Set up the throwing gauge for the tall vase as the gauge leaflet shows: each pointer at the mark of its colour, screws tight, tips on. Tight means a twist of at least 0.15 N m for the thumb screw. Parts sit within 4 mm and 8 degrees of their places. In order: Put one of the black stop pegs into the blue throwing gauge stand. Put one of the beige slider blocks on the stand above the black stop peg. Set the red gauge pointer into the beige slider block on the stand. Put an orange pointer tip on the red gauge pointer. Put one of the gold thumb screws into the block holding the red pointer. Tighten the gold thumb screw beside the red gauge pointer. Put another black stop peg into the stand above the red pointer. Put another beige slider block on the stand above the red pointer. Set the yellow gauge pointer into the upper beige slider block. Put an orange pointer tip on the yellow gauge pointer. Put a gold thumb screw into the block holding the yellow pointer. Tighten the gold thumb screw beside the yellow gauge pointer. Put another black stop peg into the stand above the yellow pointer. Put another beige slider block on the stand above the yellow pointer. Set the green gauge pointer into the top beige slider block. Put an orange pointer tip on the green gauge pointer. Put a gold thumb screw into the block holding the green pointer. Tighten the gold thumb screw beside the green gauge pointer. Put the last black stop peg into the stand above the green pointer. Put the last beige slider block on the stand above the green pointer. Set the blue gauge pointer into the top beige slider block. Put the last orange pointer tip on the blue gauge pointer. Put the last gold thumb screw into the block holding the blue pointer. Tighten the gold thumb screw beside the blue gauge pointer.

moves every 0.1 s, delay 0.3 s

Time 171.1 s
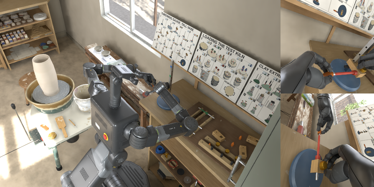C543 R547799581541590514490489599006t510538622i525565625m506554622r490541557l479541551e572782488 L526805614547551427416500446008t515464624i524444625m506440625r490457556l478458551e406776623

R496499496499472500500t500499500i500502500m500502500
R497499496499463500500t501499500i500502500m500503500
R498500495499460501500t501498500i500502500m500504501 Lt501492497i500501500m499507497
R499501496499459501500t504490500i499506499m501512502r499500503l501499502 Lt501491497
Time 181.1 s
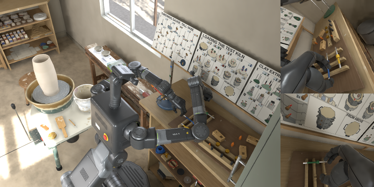C543 R604777544494599514599504516036t515521624i524572625m506572625r490540566l479539559e581763462 L566798532516598512419506558025t515473624i523433625m506433625r490460566l479461560e492760604

hold
L500499500500501499500
hold
hold
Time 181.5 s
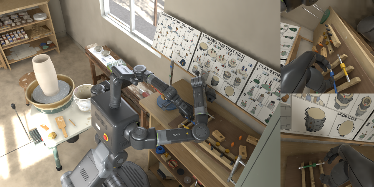C543 R610776542494598518600505506036t515521624i524572625m506572625r490540566l479539559e581763461 L578799522528594519428507569025t515473624i523433625m506433625r490460566l479461560e501761593

hold
hold
R497499501 L499499501
R497499502 L498499502
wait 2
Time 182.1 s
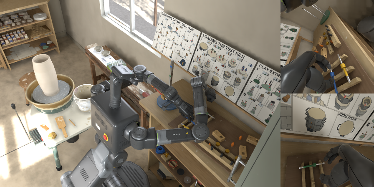C543 R610776542495598518600504506036t515521624i524572625m506572625r490540566l479539559e581763461 L578800522528594519429508570025t515473624i523433625m506433625r490460566l479461560e501761593

hold
B500499499
B500491492
B501477481
R501499496 B501464470
